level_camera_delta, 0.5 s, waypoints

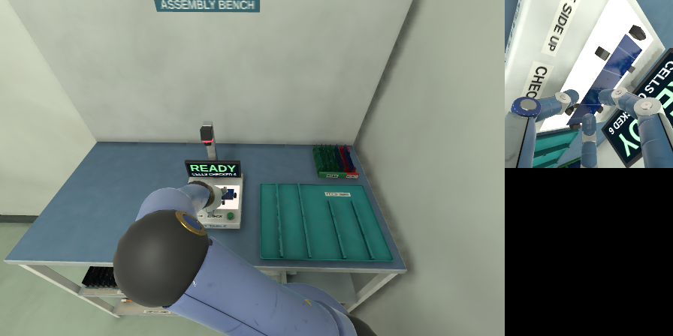R -138 659 491, 0 82 57, 1 -57 82, 28, tips 0 -22 147, 19 11 146, -19 11 146. Base. Head 0 46. Camera 738, 0 72 70, 100 0 0

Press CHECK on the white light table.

R561494465500501499499t500501500i500500500m500500500 B500500500
